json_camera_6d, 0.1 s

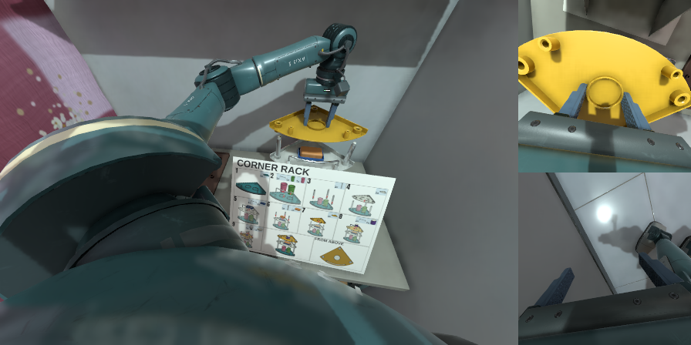R 236 926 417, 3 71 71, -94 -22 26, 110. L 183 -160 557, 0 70 72, -99 -11 10, 58. Base. Head 52 46. Camera 1387, 0 -70 -72
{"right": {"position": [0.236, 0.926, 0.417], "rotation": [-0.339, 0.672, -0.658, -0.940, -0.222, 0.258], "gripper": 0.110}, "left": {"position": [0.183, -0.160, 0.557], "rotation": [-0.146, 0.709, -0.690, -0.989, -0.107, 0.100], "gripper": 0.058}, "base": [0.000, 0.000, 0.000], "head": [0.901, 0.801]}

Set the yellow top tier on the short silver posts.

{"right": {"position": [0.236, 0.926, 0.417], "rotation": [-0.339, 0.673, -0.658, -0.940, -0.222, 0.258], "gripper": 0.110}, "left": {"position": [0.186, -0.159, 0.557], "rotation": [-0.146, 0.710, -0.689, -0.989, -0.106, 0.102], "gripper": 0.048}, "base": [0.000, 0.000, 0.000], "head": [0.901, 0.801]}
